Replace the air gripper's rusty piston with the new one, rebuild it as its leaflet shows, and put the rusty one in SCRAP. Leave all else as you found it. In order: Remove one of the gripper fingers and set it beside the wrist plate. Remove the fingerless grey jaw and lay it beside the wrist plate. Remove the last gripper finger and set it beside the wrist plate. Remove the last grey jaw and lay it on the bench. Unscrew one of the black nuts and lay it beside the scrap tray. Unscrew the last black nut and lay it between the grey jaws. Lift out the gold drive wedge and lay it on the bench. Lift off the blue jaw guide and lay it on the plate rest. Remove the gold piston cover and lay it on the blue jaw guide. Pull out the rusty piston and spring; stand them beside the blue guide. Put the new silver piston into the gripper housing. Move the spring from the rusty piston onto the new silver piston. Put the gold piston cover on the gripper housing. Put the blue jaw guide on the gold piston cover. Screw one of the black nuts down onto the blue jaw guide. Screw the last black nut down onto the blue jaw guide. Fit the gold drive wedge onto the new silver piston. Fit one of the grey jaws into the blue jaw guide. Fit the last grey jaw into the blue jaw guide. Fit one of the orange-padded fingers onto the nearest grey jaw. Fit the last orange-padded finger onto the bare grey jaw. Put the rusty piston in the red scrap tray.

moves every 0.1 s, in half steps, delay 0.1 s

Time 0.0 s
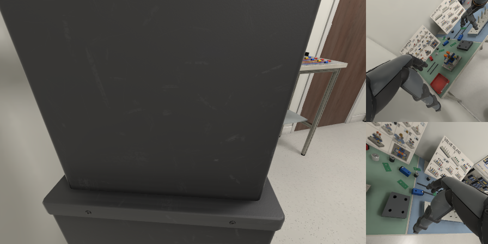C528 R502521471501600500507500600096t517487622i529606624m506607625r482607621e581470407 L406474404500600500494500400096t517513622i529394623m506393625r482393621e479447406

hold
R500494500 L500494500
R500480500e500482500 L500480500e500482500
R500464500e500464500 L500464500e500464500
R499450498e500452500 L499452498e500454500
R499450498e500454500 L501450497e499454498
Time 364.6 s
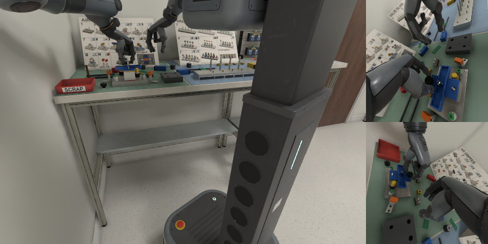C528 R472528481500600500408500539036t517520624i526573625m506573625r487540566e569441500 L438538468500600499462499408012t517473623i525432625m506457573r487460565e421483358

L502500499503462501500t500501500i500501500
L502500499502510499500t501497499i500506498m500500499
L499502503500558500500t501491498i499512497m500500497r500500497
L497502503501586502500t502486496i499516495
L496500502500596500500t501487496m500500497r500500497
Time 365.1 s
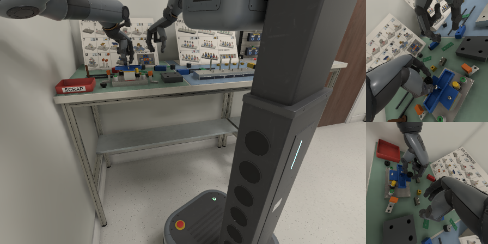C528 R472528481500600500408500539036t517520624i526573625m506573625r487540566e569441500 L438538468500600500468500405008t517470623i525434624m506456573r487459565e421482358

L497500503500600500500t501487496m500500497r500500497
L498498505501606497500m500500497r500500497
L500498504501610497500m500500497r500500497
L500498504502614499500m500500497r500500497
L502498506500614500500
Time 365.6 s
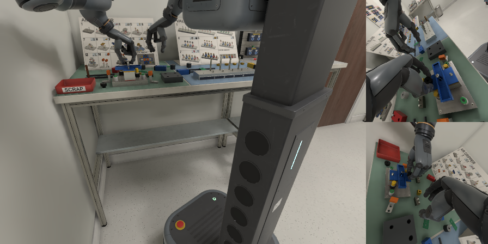C528 R471528481500600500408500539036t517520624i526573625m506573625r487540566e569441500 L438538468500600501404500471007t517469623i525435624m506456569r487459560e424482380

L504498505500616500500m500500497r500499497
L504498505500612500500t500489497i499511497r500499498
L506498504500578500500t500495499i499505499m500500499r500499500
Lt500501500i500499500m500500502r500501502
L503498503498472501500i500499500e490498487
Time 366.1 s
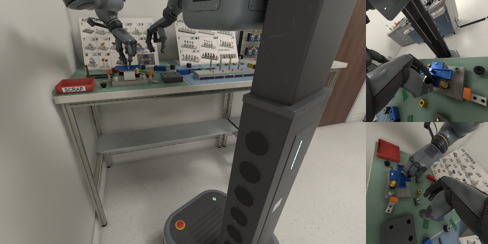C528 R471528481500600500408500539036t517520624i526573625m506573625r487540566e569441500 L438538469500600501416500554008t517470623i525434625m506456566r487458558e433479399

L501500502498420501500t499501500i500498500
L497500499500392500500
L496498495500386500500e458514388
L497498493499386498500
L500498494502388499500
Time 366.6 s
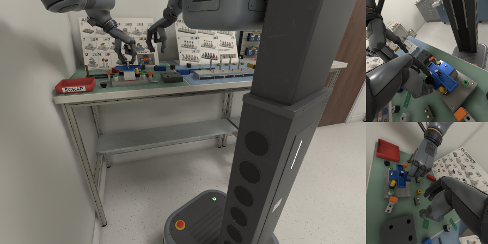C528 R471528481500600500408500539036t517520624i526573625m506573625r487540566e569441500 L438538469499600500401499487011t516472623i525432625m506456568r487460559e425482383

L500500496502392499500
L499500498500398500500
L501502497500402500500t500497500i499504500m500500507r500500507
L503500497503404501500t501499500i500502500e507518445
L503500497503414501500t501493498i500507498m500500504r500500504
